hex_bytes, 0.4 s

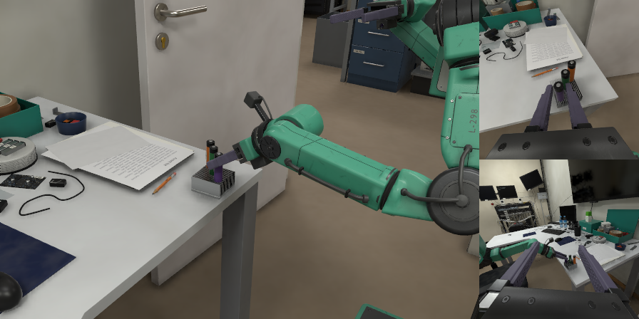R 247 203 1057, -81 7 -59, -56 22 80, 80. L -25 467 877, -61 59 52, 65 0 76, 26. Camera 550, 2 47 88, 100 -4 0

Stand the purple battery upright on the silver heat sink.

8008008018008008000008077F97CE8008008008D8
